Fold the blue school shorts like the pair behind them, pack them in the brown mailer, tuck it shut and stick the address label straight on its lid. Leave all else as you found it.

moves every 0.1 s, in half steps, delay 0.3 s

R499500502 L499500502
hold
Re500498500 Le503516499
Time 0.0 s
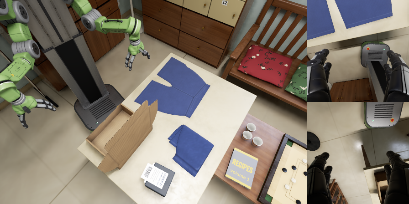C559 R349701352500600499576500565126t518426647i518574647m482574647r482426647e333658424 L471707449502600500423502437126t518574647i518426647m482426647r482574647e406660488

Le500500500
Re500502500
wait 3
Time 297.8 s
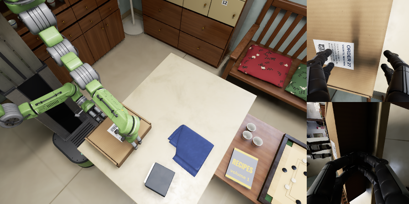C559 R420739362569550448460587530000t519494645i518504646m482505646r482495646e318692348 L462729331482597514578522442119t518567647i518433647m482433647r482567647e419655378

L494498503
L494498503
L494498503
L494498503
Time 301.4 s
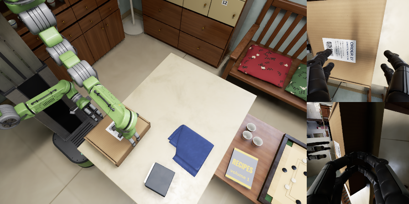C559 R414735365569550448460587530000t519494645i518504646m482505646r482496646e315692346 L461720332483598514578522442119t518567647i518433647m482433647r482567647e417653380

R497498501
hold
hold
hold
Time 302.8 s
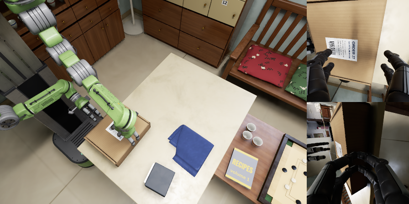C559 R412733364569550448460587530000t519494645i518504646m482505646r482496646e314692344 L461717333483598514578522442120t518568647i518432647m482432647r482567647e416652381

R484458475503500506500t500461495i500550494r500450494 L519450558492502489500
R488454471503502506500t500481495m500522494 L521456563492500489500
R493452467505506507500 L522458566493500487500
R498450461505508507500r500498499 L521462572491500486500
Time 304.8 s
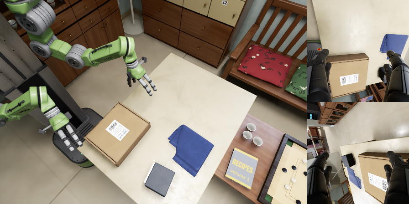C559 R408694313548568444456573552126t519426647i518574646m482574647r482426647e309684345 L482693390521597486577475442126t518574647i518426647m482426647r482574647e400664417

hold
hold
hold
L498498499
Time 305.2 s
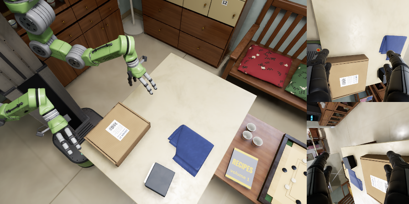C559 R408694311547568444457573552126t519426647i518574646m482574647r482426647e309683345 L483693391522596486577474442126t518574647i518426647m482426647r482574647e399664418

L499498497
hold
hold
L497498501
hold
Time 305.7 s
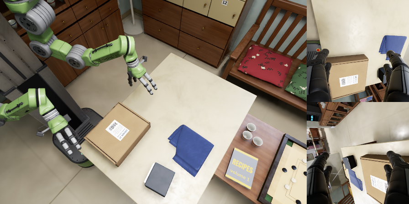C559 R408694311547568444457574552126t519426647i518574646m482574647r482426647e309683345 L483693390522596486577474442126t518574647i518426647m482426647r482574647e400664417

hold
hold
hold
hold
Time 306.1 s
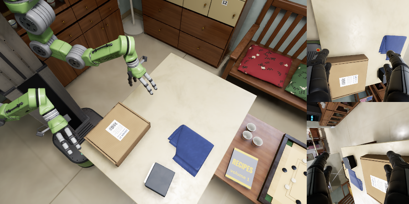C559 R408694311547568444457574552126t519426647i518574646m482574647r482426647e309683345 L483693390522596486577474442126t518574647i518426647m482426647r482574647e400664417

hold
hold
hold
hold
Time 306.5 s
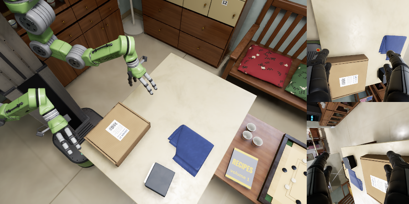C559 R408694311547568444457574552126t519426647i518574646m482574647r482426647e309683345 L483693390522596486577474442126t518574647i518426647m482426647r482574647e400664417

done
